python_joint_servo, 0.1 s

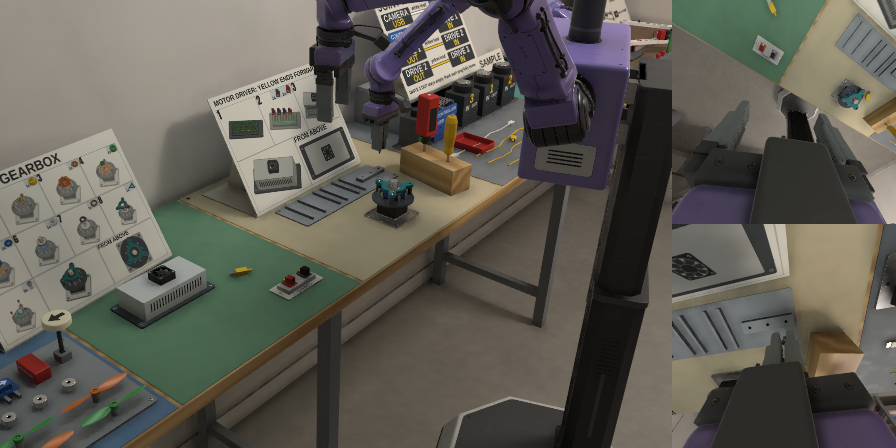R joints 121 31 24 94 -43 -53 68, 526 -266 85, 0 0 -100, -34 -94 0, 8. L joints 164 26 19 101 -5 -87 48, 481 250 374, 0 0 -100, 0 -100 0, 94. Torso joints 843. Base. Camera 31 1603 895, 27 -83 -48, -95 -32 2
right.servo_j([2.114, 0.535, 0.426, 1.647, -0.746, -0.918, 1.180])
right.gripper.move(0.008)
left.servo_j([2.854, 0.447, 0.331, 1.755, -0.087, -1.519, 0.837])
left.gripper.move(0.094)
torso.move(0.843)
base.move(0.000, 0.000, 0.000)

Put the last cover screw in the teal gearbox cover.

right.servo_j([2.254, 0.486, 0.432, 1.809, -0.724, -0.931, 1.311])
right.gripper.move(0.005)
left.servo_j([2.855, 0.448, 0.330, 1.755, -0.088, -1.518, 0.836])
